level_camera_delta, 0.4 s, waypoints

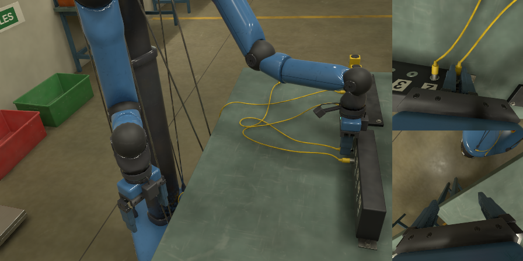R -187 641 613, 0 100 0, 66 0 75, 94. L 379 676 848, -1 100 0, 30 0 95, 14. Base. Camera 1530, -6 55 83, 99 10 0

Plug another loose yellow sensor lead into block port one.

R499500500 L509500499500500500487 B500500500
